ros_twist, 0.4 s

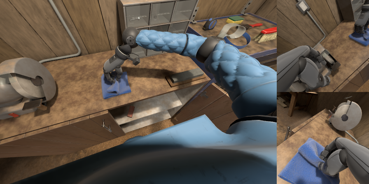R 493 -3 899, 0 0 -100, 4 100 0, 5, tips 17 38 122, 25 59 124, 6 60 124, -13 56 121. L 346 347 1135, -7 1 -100, -99 15 7, 34, tips 16 -22 123, 26 -72 125, 6 -72 124, -15 -73 121. Camera 146 -20 1283, 51 -16 -84, -31 -95 0

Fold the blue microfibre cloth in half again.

right_twist: {linear: {x: 0.000, y: 0.001, z: -0.001}, angular: {x: 0.00, y: 0.00, z: 0.00}}
right_gripper: {position: 0.032}
right_thumb: {thumb_x: -0.004, thumb_y: -0.039, thumb_z: 0.007}
right_index: {index_x: 0.003, index_y: 0.030, index_z: 0.005}
right_middle: {middle_x: 0.000, middle_y: 0.020, middle_z: 0.001}
right_ring: {ring_x: -0.003, ring_y: 0.025, ring_z: -0.001}
left_twist: {linear: {x: 0.000, y: 0.000, z: 0.000}, angular: {x: 0.00, y: 0.00, z: 0.00}}
left_gripper: {position: 0.034}
left_thumb: {thumb_x: 0.000, thumb_y: 0.000, thumb_z: 0.000}
left_index: {index_x: 0.000, index_y: 0.000, index_z: 0.000}
left_middle: {middle_x: 0.000, middle_y: 0.000, middle_z: 0.000}
left_ring: {ring_x: 0.000, ring_y: 0.000, ring_z: 0.000}
